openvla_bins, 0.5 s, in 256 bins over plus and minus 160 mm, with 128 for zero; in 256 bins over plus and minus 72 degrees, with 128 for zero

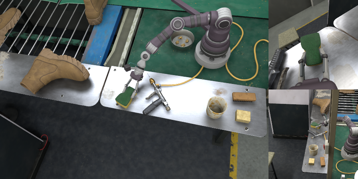R -24 15 1054, -40 88 25, -81 -47 36, 37. Camera 939, -10 -49 -87

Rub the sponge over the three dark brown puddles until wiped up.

127 126 130 128 128 128 93
